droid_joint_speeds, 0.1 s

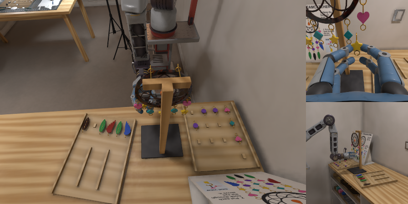R joints 21 51 132 -21 -89 89, 826 -133 1035, 100 1 -6, 1 -100 0, 13, tips 18 -15 147, 18 15 147, -18 13 146, -18 -14 146. Torso joints 513. Base. Camera 1146 -105 1551, -56 1 -83, 6 100 -2

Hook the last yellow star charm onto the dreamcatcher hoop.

[0.06, 0.02, -0.16, -0.06, 0.04, 0.05, 1.00, 0.000, 0.000, 0.000, 0.000, 0.000, 0.000, 0.000, 0.000, 0.000, 0.000, 0.000, 0.000, 0.000, 0.000, 0.000, 0.00]
